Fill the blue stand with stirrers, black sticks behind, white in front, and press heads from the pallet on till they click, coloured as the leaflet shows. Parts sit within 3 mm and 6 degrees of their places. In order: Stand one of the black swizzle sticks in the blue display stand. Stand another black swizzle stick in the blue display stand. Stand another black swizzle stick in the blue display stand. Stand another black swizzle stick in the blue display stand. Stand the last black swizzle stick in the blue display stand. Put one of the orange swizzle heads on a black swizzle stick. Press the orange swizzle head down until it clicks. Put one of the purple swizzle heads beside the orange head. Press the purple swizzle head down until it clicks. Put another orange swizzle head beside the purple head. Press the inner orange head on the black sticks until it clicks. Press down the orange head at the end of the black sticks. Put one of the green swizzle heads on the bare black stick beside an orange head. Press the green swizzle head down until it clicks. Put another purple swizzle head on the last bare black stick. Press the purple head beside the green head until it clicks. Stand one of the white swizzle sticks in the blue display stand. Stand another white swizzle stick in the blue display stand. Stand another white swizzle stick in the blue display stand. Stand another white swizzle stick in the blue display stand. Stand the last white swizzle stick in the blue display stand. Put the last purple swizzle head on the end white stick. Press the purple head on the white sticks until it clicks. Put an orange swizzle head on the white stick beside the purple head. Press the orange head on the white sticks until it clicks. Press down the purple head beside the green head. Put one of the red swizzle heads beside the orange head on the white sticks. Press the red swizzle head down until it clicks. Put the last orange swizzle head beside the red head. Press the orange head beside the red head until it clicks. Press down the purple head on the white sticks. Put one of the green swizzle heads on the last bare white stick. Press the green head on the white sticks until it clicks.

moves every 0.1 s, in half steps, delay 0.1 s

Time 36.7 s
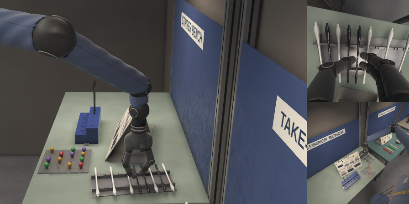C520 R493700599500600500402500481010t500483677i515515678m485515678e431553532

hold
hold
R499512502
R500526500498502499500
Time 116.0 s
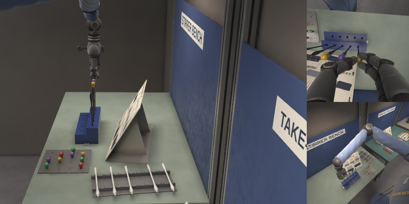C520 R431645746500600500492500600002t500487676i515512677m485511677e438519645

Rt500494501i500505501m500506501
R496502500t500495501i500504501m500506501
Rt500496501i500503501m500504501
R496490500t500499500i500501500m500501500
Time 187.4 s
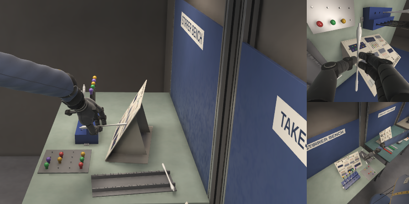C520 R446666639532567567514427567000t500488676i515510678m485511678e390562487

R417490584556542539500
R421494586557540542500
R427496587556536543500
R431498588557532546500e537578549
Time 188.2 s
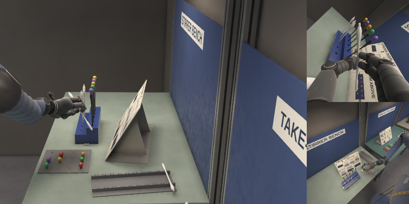C520 R419663675540529587579441483000t500488676i515510678m485511678e403593506

R467510598561516551500e518622589
R477514604557512549500e515620598
R491518608548508541500e511608601
R502522605536504530500e512588597
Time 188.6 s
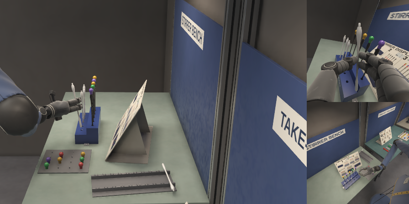C520 R415664695542507591590484460000t500488676i515510678m485511678e407617526

R510520584521502516500
R512516560
R507508532501500503500
hold
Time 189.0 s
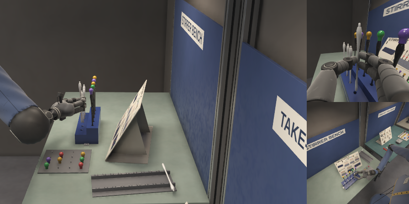C520 R418668711542500591591499458000t500488676i515510678m485511678e409626538

R496498502500500500500
hold
R497502501
R497512501
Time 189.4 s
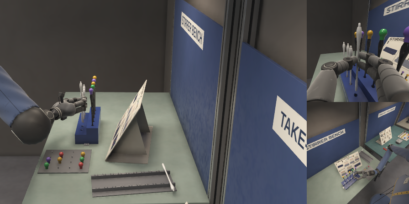C520 R417668712542500591591500458000t500488676i515510678m485511678e409626539

R497524501502500501500
R497526501
R497524498e498508503
R497524501e499506506
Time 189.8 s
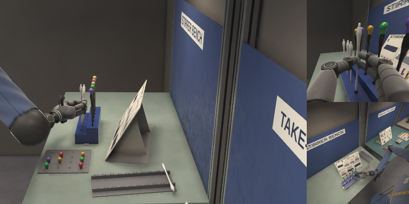C520 R417673711542499591591501458000t500488676i515510678m485511678e408628540

R499530502e495512509
R498536503e493514508
R497540501e493516508
R496530500e493512505
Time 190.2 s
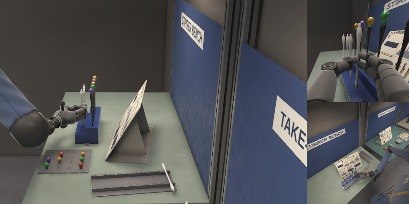C520 R418680711542499591591501458000t500488676i515510678m485511678e406631542

R497520501e495508501
R497508501e497502501
R497502501
hold
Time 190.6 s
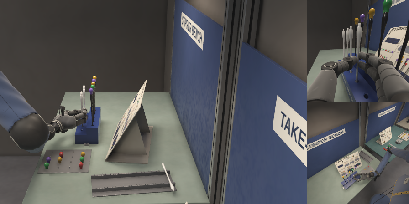C520 R417684711542499591591501458000t500488676i515510678m485511678e406633542

hold
Rt500509496i500493497m500493497
Rt500499500i500499500m500499500
Rt500498500i500501500m500501500
Rt500498500i500503500m500503500
Rt500497500i500504500m500504500
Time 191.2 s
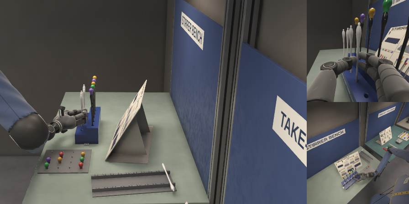C520 R417685711542499591591501458004t500485677i515511679m485512678e406633542

Rt500495500i500507500m500506500
Rt500496500m500504500
Ri500503500
Rm500501500
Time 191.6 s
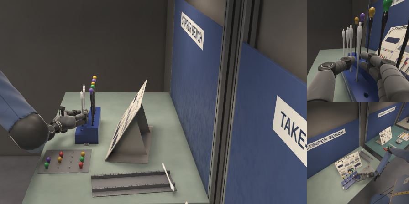C520 R417684711542499591591501458014t500481677i515518679m485517678e406633542

hold
R493498492
R485498470
R480494442494500494500t500502499i500498499m500498499
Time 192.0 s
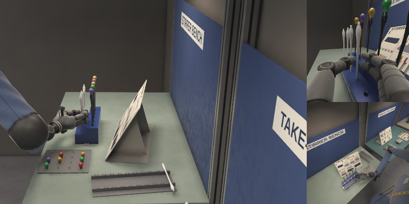C520 R416685709542500591591501458015t500481677i515518679m485518678e405632540

R481490413482500483500t500507497i500493497m500494498e493448424
R493486399469498470500t500502499i500497499m500498499e501418410
R511480396455494458500t500507498i500494499m500495499e505394404
R526478402445490450500t500511496i500492497m500492497e505380404
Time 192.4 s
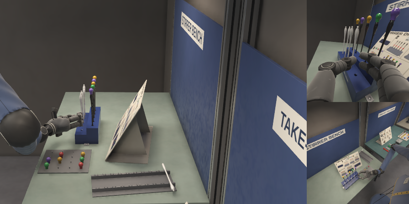C520 R415682689542510590589475461006t500485675i515513677m485514677e404617523

R534476409442486448500t500513495i500490496m500490496e503372410
R542476414440482447500t500494503i500505502m500504502e497372417
R549476418442478448500e487376421
R557476417444474449500e480380426
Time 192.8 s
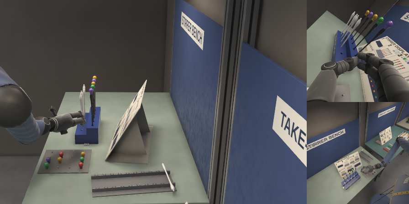C520 R424679670541532586574433490003t500487675i515512677m485512677e403593506

R564476417443470451500
R569476420443468454500
R578476420444464457500
R581478422445460459500
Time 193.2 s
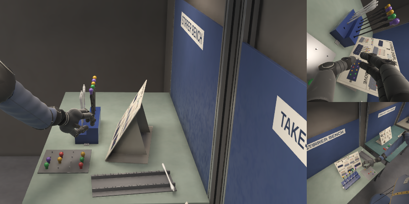C520 R438675652537551578544417534009t500484676i515515678m485515678e397572494

R586480427447458460500e484432475
R591482430447456463500
R593484434448454466500
R596488433448450466500
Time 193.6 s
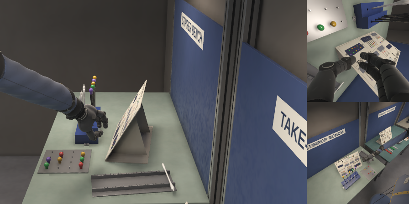C520 R456673637531568566505429570009t500484676i515515678m485515678e395561490

R596490437451448469500
R597494443451446472500e545468535
R599498448452444475500
R600500454454440476500
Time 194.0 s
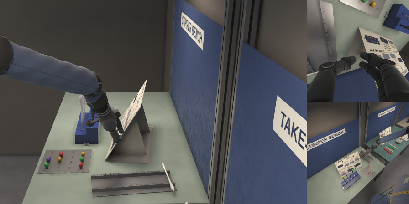C520 R476673623523582552462459583009t500484676i515515678m485515678e402555496

R599506455455438479500
R597510459455436481500
R594514464455434486500e585468597
R590520471458432490500e590466609
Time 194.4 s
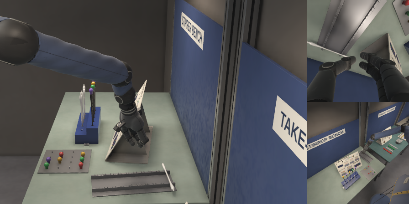C520 R496676613515593534423489563009t500484676i515515678m485515678e416550510

R587524476459430491500e587472619
R582532478462428494500e583484633
R578536480464428498500
R572548486467432502500e573522643
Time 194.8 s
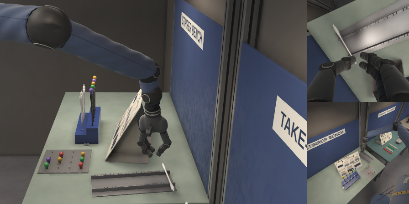C520 R513684607505599515401503517009t500484676i515515678m485515678e433546534

R565560491470440504500e563544640
R547568495477454503500e544562617
R527562497486474501500e526562579
R512538500494490499500e514542547
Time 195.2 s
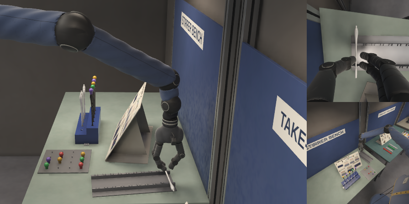C520 R524696604499600501401500483009t500484676i515515678m485515678e442554555

hold
R498498503
hold
hold
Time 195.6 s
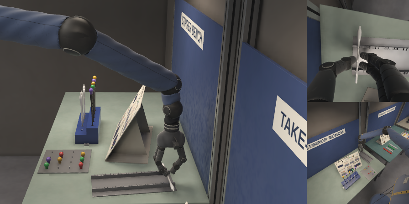C520 R524699604500600500402500482009t500484676i515515678m485515678e442557557

hold
R497514505500498500500
R495528509
R496532507
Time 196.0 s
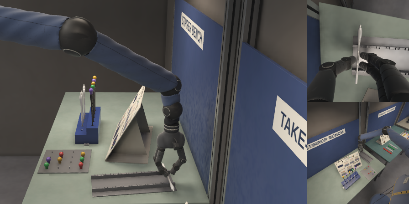C520 R524703606500600500402500481009t500484676i515515678m485515678e443559559

R499522502
R496514500
R496506500
R497500501
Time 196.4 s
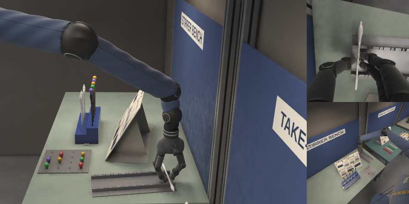C520 R524707606500600500402500481009t500484676i515515678m485515678e443562560

Rt500504500i500496500m500496500
Rt500505500i500495500m500495500
Ri500495500
Rt500501500i500499500m500499500
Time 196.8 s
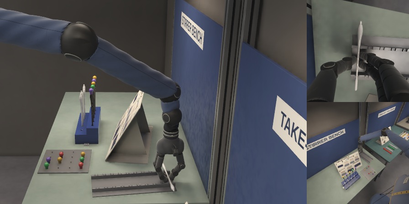C520 R524707606500600500402500481003t500487677i515512679m485512678e443562560

Rt500506497i500495498m500495498
Rt500513494i500490496m500490496
R497492501t500517492i500487494m500487494
R495474501i500487494
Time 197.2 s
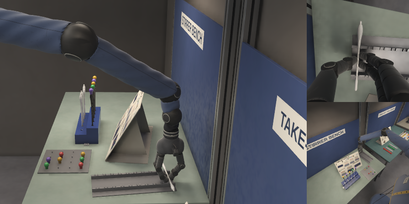C520 R524707606500600500402500481001t500488676i515511678m485511678e443562560

R492450502501506498500i500486494m500487494
R479430504507522495500i500487494
R464418507515538495500
R448418510524556495500
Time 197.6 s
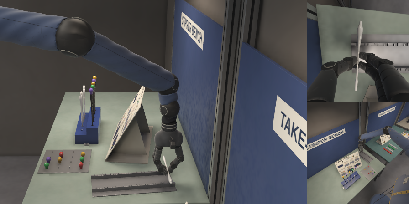C520 R521695606503600505400504496000t500488676i515511678m485511678e438555547

R441430515530566496500e446498381
R435442518535572499500e437508381
R429448524537572503500e429516386
R425450526539572508500e430516398
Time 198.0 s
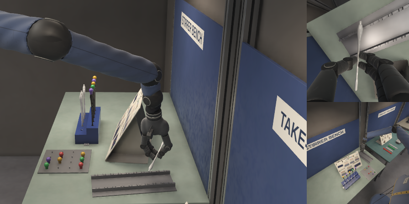C520 R508682611512596523410501545000t500488676i515511678m485511678e425555522

R419456529540570511500
R414460534543568513500
R411464534544564516500
R406466539544562520500
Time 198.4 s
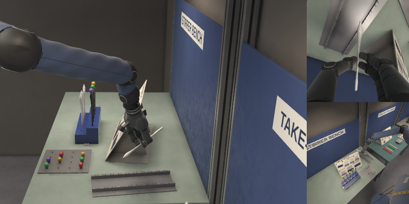C520 R491673618521588542443476579000t500488676i515511678m485511678e409558503

R404470542544560523500
R403472548548558525500
R402476550550556526500
R400480554549552531500e448508459
